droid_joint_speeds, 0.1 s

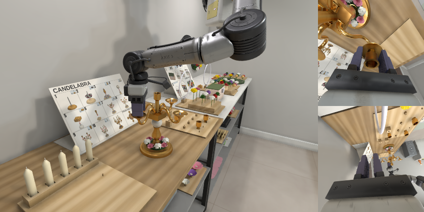R joints -38 23 12 140 52 -79 -49, 222 -255 301, 28 49 -82, -86 50 0, 15. L joints 14 56 -35 95 56 -78 21, 414 426 219, -1 -2 -100, 5 100 -2, 42. Torso joints 634. Base. Camera 333 1071 473, 1 -94 -34, -100 -2 2

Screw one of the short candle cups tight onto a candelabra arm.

[0.00, 0.00, 0.00, 0.00, 0.00, 0.00, 0.00, 0.84, 0.00, 0.00, 0.00, 0.00, 0.00, 0.00, 0.00, 0.60, 0.000, 0.000, 0.000, 0.00]
